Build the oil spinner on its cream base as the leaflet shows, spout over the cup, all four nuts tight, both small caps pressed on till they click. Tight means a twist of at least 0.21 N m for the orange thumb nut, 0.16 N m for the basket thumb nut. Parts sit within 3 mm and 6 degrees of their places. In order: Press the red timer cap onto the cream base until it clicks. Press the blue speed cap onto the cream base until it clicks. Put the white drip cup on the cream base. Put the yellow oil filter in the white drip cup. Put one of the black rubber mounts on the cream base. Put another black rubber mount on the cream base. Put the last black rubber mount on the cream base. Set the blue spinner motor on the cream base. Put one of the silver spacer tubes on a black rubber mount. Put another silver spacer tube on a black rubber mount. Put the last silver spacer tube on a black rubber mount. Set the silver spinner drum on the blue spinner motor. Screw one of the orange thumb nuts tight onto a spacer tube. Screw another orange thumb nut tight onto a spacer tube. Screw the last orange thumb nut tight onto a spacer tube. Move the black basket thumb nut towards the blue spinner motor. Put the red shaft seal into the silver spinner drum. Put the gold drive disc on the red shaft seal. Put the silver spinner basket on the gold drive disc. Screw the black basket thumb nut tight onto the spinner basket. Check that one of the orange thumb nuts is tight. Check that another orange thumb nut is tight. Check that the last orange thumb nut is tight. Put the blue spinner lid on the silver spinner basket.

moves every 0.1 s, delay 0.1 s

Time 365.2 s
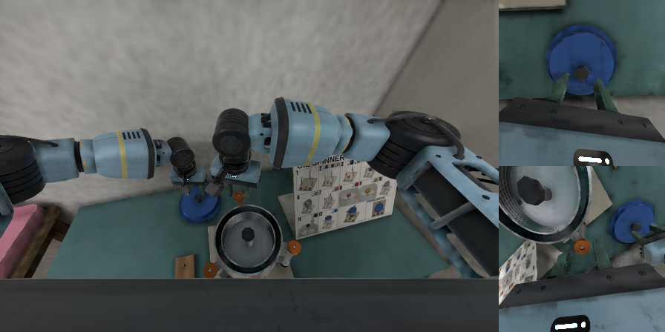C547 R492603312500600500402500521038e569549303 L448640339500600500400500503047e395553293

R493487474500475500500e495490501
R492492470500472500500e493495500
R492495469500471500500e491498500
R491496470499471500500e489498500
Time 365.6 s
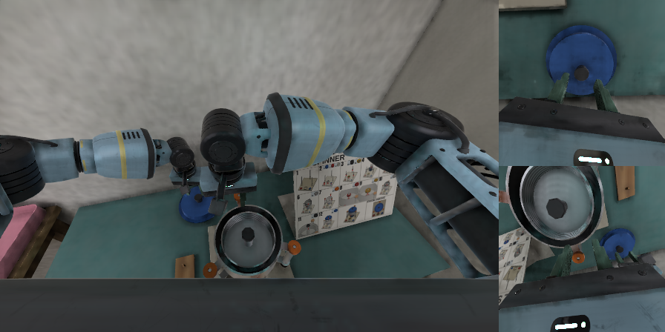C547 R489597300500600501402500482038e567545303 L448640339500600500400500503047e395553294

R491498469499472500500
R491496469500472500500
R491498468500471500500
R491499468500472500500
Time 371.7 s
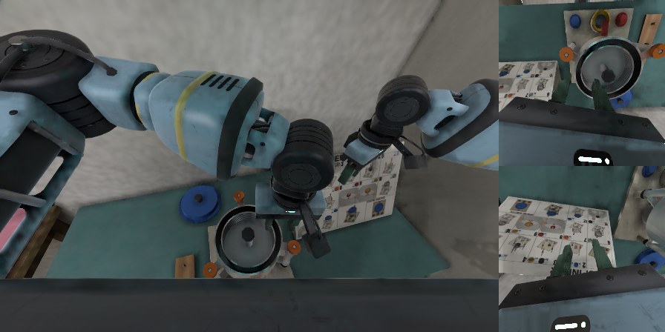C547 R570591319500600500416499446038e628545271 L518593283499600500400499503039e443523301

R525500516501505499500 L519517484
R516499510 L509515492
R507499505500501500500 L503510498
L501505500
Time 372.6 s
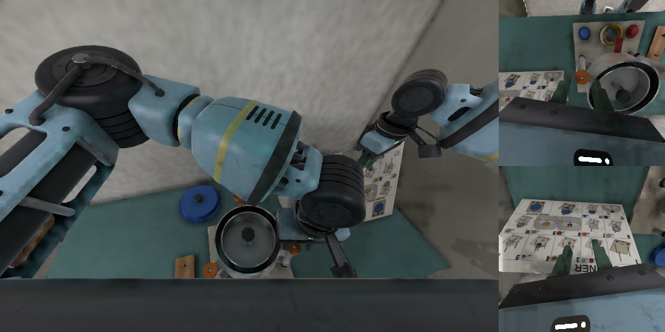C547 R580591325500600500413500451038e631545267 L526600277500600500400500503039e455527300

L500515501
L500509502
L500504501500500499500
hold
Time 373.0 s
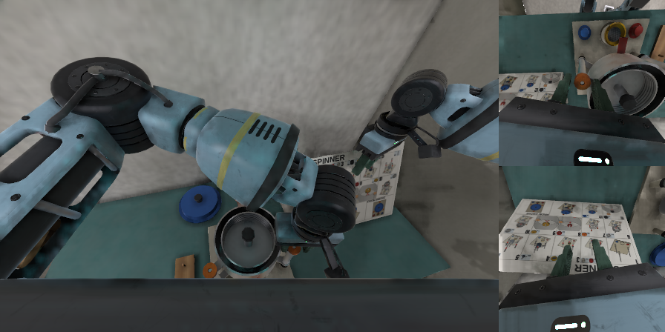C547 R580591324500600500413500451038e631545267 L526606278500600500400500503039e456530301

hold
L500500500500500500461
hold
hold
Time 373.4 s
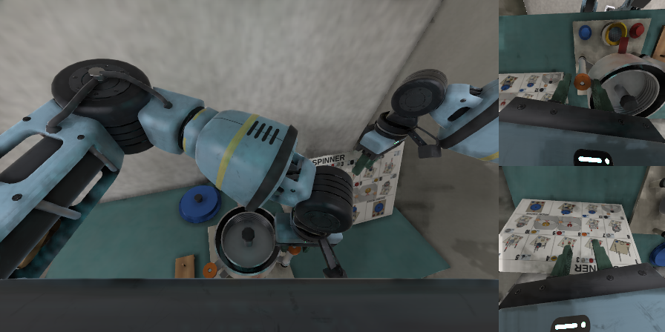C547 R580591324500600500413500451038e631545267 L526606278500600499400500503034e455530301

hold
hold
hold
L500499500500506500500
L500499500500511500500
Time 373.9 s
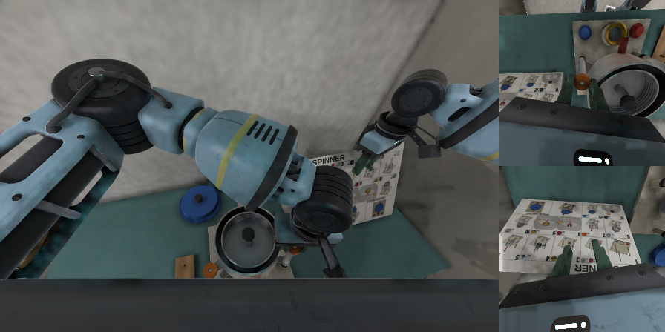C547 R580591324500600500413500451038e631545267 L526606278500600500400500504028e455530301

L500499500500509500500
hold
hold
L500499500500502500514
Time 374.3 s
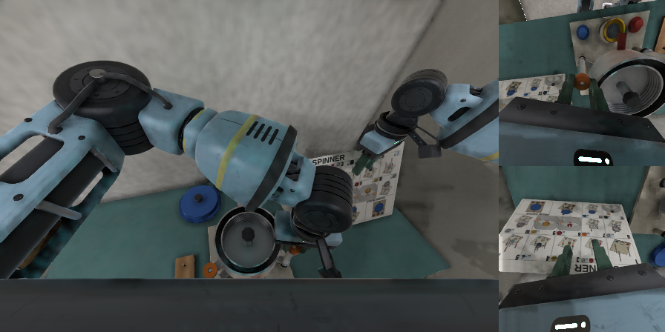C547 R580590324500600500413500451038e631545267 L526606278500600499401500512028e455531301

L500499500500502500510
hold
hold
L500501500500500500500
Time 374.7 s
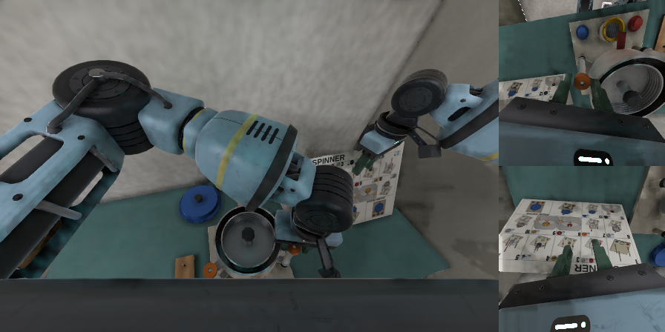C547 R580591325500600500413500451038e631545267 L526606278500600499401500514038e455530301

hold
L500500500
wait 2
L500493501
L498486502
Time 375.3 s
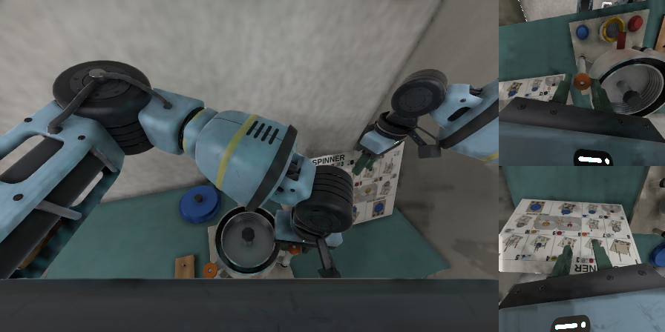C547 R580591324500600500413500451038e631545267 L526606278500600499401500514038e455531301

L489478509e486484499
L478473517500499500500e471483501
L468477524e461488502
R500501500 L462487528500499500509e457493501
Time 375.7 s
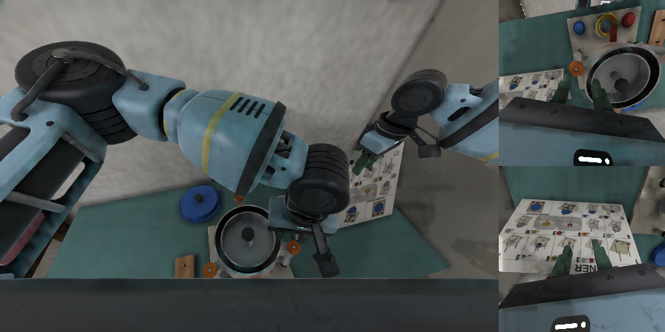C547 R580591325500600500413500451038e631545267 L521597282500600500401500513038e448525301

L460493530500498501500e456498500
L460497531e457502498
L460501531500499500500e458504496
L460502531500499500500
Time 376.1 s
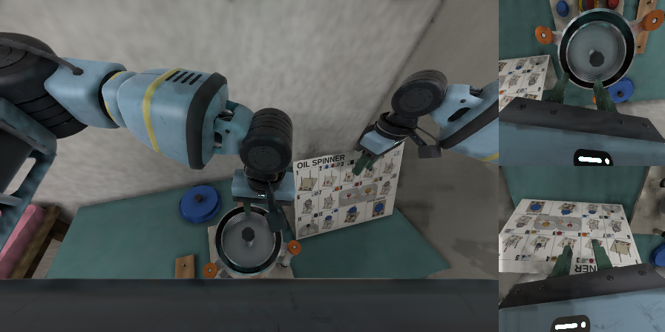C547 R580591324500600500413500451038e631545267 L504593295500600499401500511047e429524302

L459506530
L460507531500498501500
L461510531
L462513530501499500500
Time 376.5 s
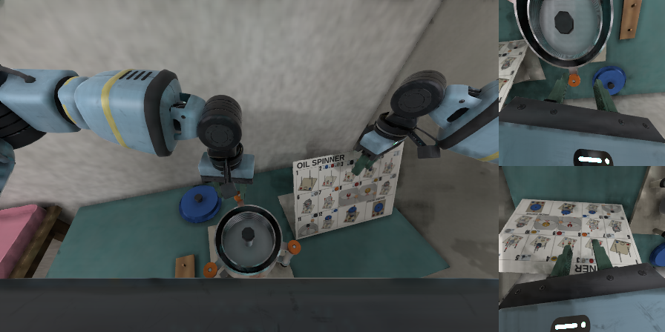C547 R580591325500600500413500451038e631545267 L487595309500600499400500509047e411527299

L462516528501499500500e474510491
L462518527500498500500e477509491
L463522526e480512492
L465526525501499500500
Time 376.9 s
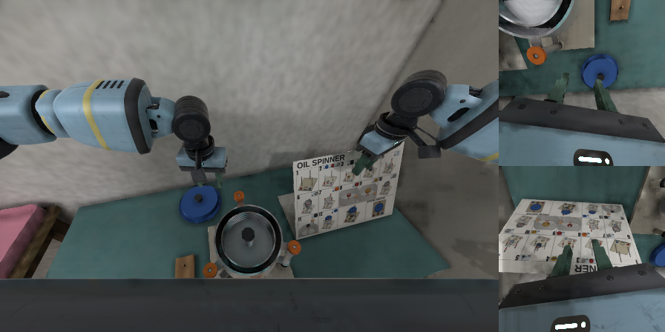C547 R580591324500600500413500451038e631545267 L470602322500600499400500507047e399532295

L469532524501499500500
L473536522500499500500
L476540520500498501500
L480542517e500520501
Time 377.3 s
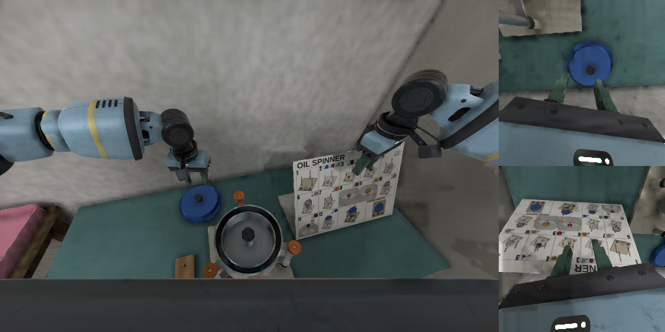C547 R580591324500600500413500451038e631545267 L456616333501600499400501506047e393540293

L486543512501499500500e503519502
L492540507501499500500
L496531503
L498521501
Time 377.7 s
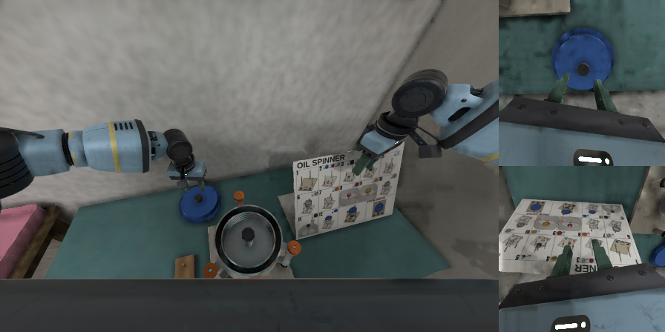C547 R580590324500600500413500451038e631545267 L449634338500600500400500504047e394549293

L500510501
L500504500
hold
hold
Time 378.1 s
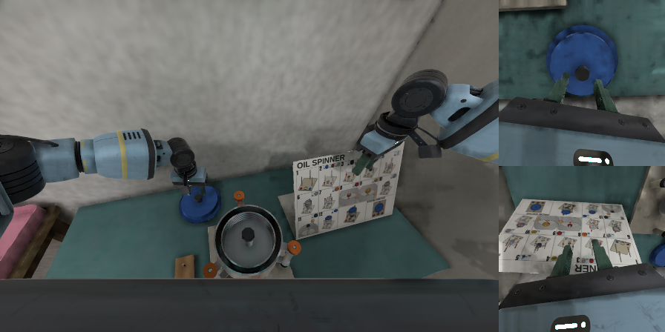C547 R580591324500600500413500451038e631545267 L449640339500600500400500504047e395553294

hold
L500508500
L499516499499499499500
L499521499
L500520501500500500500
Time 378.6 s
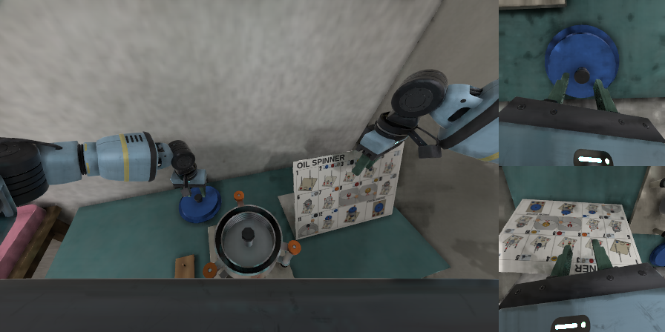C547 R580591324500600500413500451038e631545267 L448644338500600499400500503047e395555294

L500516500
L500510500e504503501
L499505500e502500501
hold
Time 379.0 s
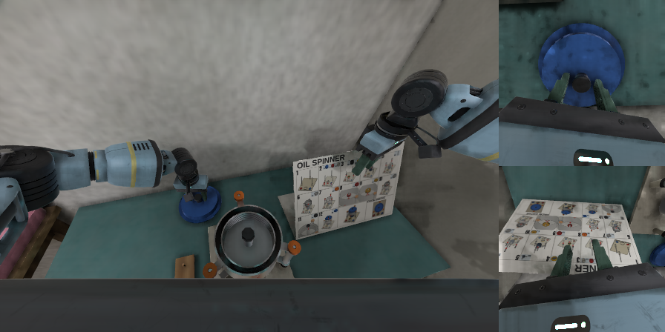C547 R580591325500600500413500451038e631545267 L448651339500600499400500503047e397559294

hold
L500499501500500500460
L500500500500500500460
L501501499500500500460
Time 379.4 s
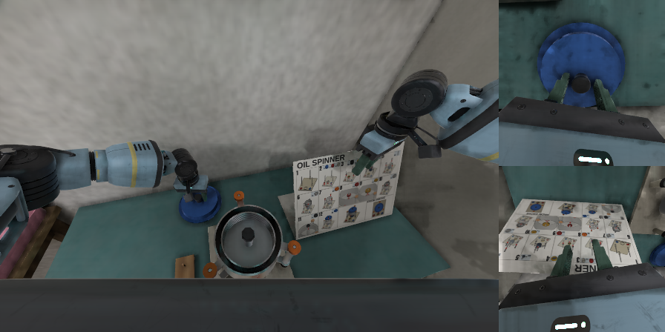C547 R580591324500600500413500451038e631545267 L448651339500600499400500503047e397558294

hold
L500500500
hold
L500500500500500500469
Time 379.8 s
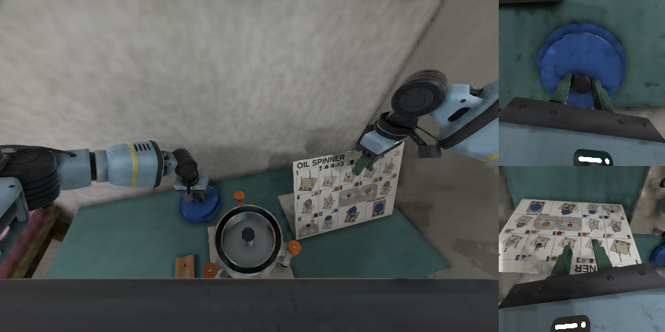C547 R580591324500600500413500451038e631545267 L448651338500600499400500503032e398559294

hold
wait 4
L500492501
L500483501
L501467500
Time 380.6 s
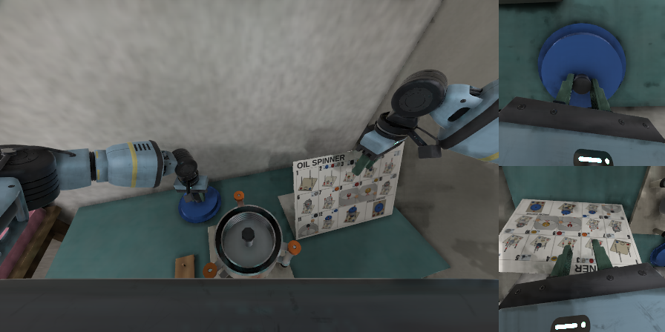C547 R580591324500600500413500451038e631545267 L448650338500600499400500503031e397558294

L502454498e491474497
L506447496e492470497
L508447493e493471497
L511449489e495474497
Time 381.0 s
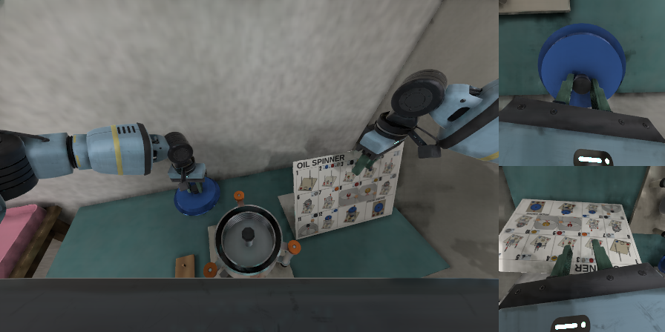C547 R580591325500600500413500451038e631545267 L450632338500600500400500503031e394548293

L513448487500500500500e497474497
L516450484e499474497
L519454479e502476498
L524457475
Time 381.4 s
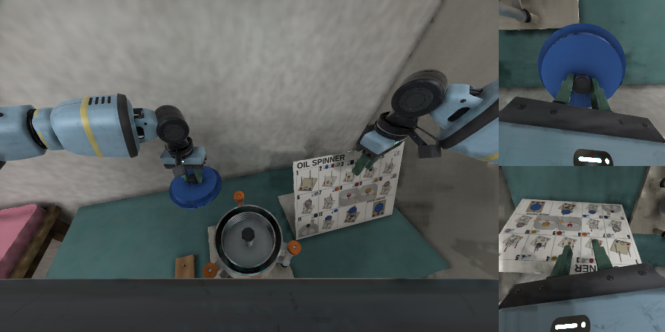C547 R580591324500600500413500451038e631545267 L455610332500600500400500503031e392536291

R500500500 L527462472
L529467470
L531471468
L534477466e521481506
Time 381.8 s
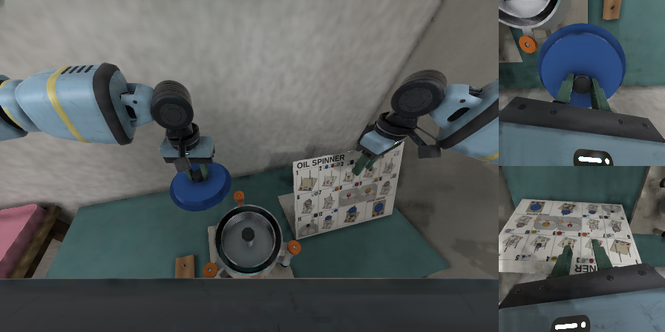C547 R580591325500600500413500451038e631545267 L466593320500600500400500503031e395527292

L535481465e524482507
L536485463e526483507
L536491461
L536498461
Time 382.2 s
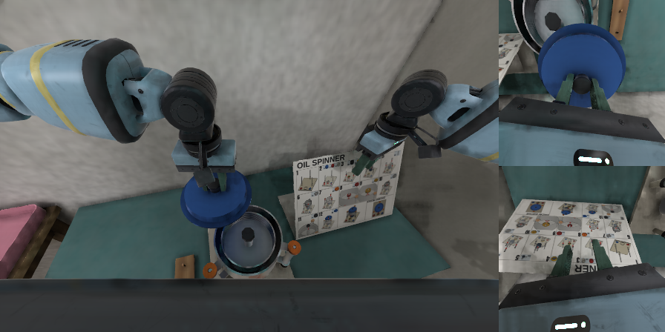C547 R580591324500600500413500451038e631545267 L481584304500600500400500503031e405519294

L536507462
L530517470
L522525479
L512525489
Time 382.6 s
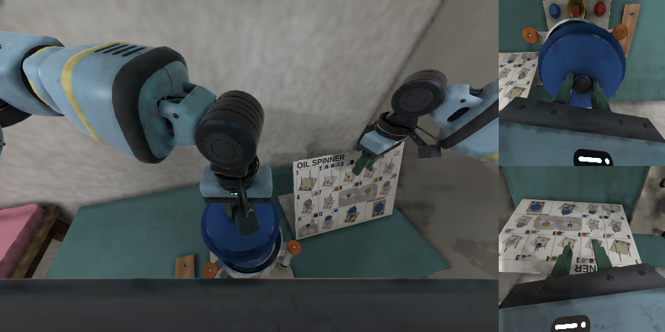C547 R580591324500600500413500451038e631545267 L496587288500600500400500503031e421517298

L504519497
L500511500
L500504501
L500501500
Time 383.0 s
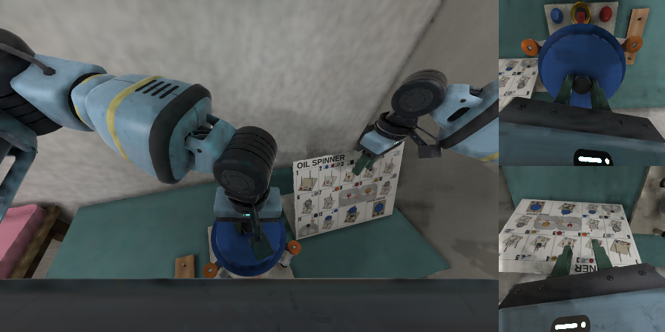C547 R580591324500600500413500451038e631545267 L499595285500600500400500503031e426522301

hold
hold
hold
L499501501
L499503501e500497499
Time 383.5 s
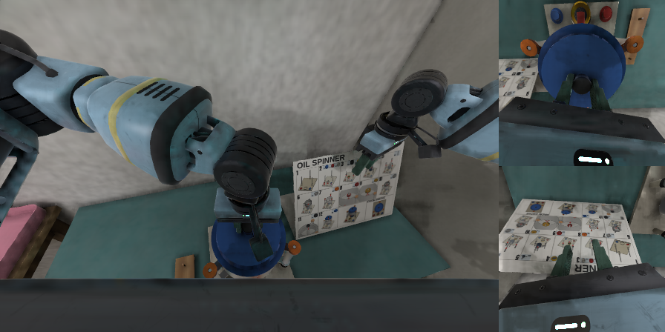C547 R580591324500600500413500451038e631545267 L499596285500600500400500503031e426522301

L499504501e500500500
L500504501e500503501
L500505501e501503501
L500503501
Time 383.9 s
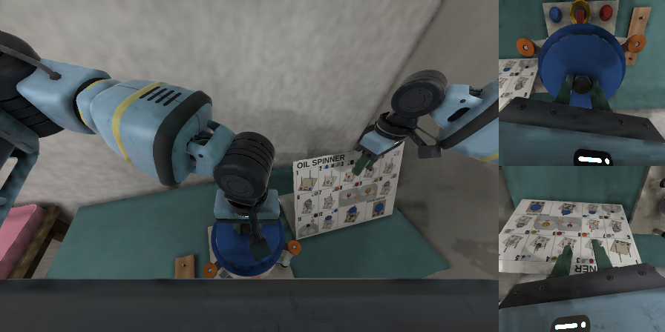C547 R580591324500600500413500451038e631545267 L499598286500600499400500503031e426523301

L500504500
L500505500
L500505500
L500505500
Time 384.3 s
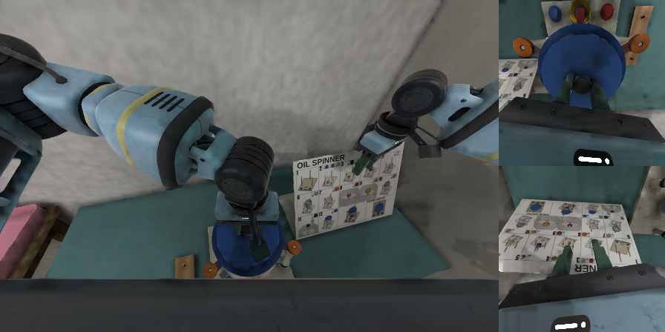C547 R580591324500600500413500451038e631545267 L499600286500600500400500503031e426523301

L500504499
L500500500
hold
hold
hold
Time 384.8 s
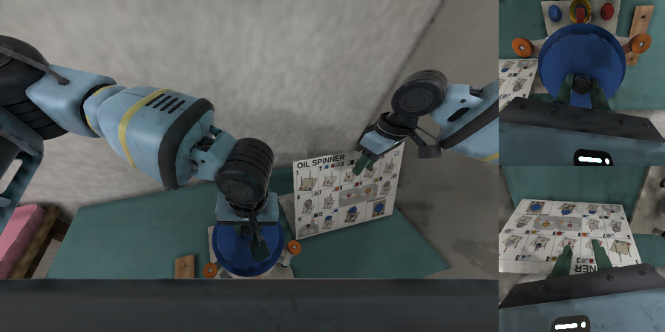C547 R580591324500600500413500451038e631545267 L499600286500600500400500503031e426524301

hold
hold
L500500500500500500515
L500500500500500500510
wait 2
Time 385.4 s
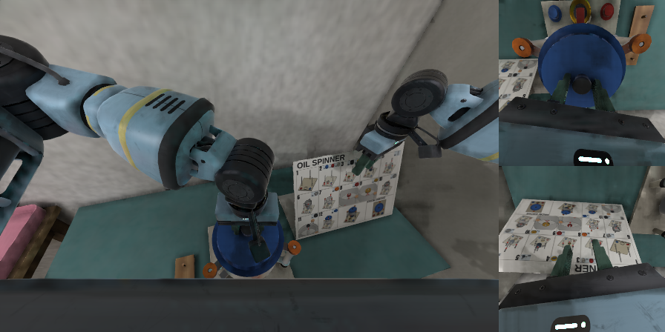C547 R580591324500600500413500451038e631545267 L499600286500600500400500503041e426524301

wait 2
L500489500
L499477500500500501500
L496466500
L492460499
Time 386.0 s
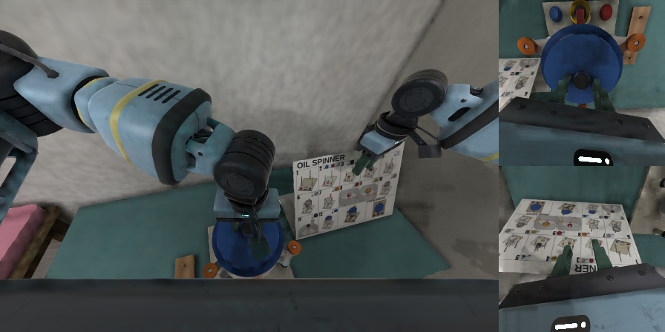C547 R580591324500600500413500451038e631545267 L499595286500600500400500503041e426521300

L484459497
L476465494499500500519
L471475493e469486485
L471485494e470491486
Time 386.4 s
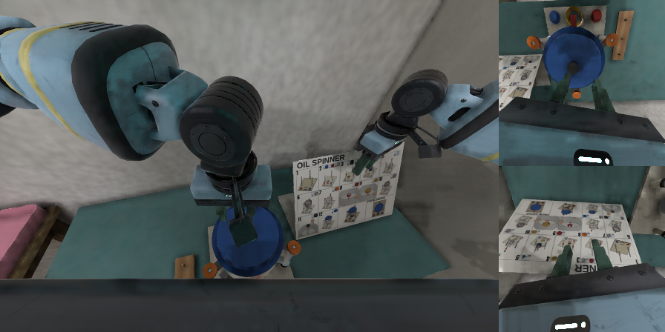C547 R580591324500600500413500451038e631545267 L492578285500600499400500503043e416514296

L479493496
L487498498
L494499499
L498500500
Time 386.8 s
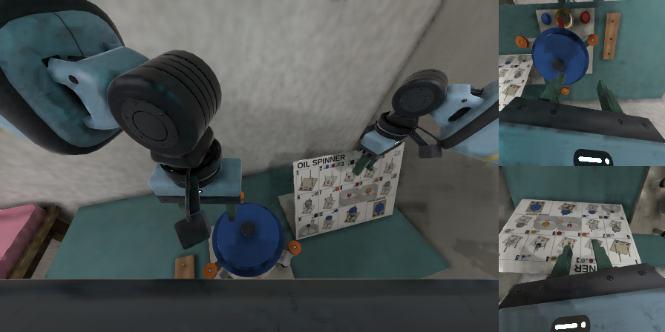C547 R580590324500600500413500451038e631545267 L482574283500600499400500503060e406511291

L500500500
hold
hold
hold
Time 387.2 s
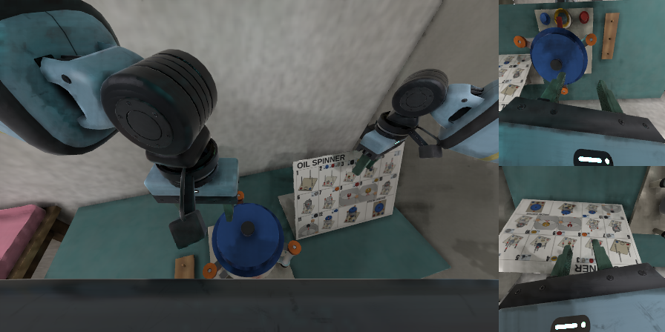C547 R580590324500600500413500451038e631545267 L482574283500600499400500503060e406511291

hold
hold
hold
hold
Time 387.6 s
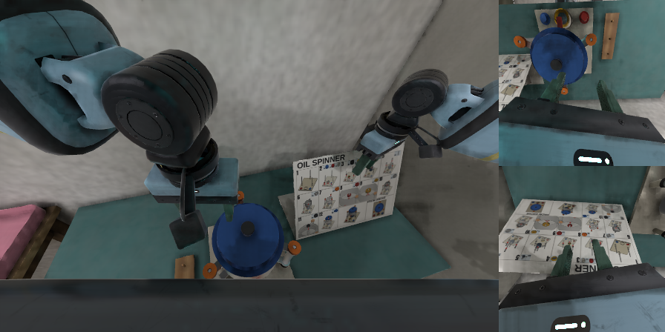C547 R580590324500600500413500451038e631545267 L482574283500600499400500503060e406511291

done
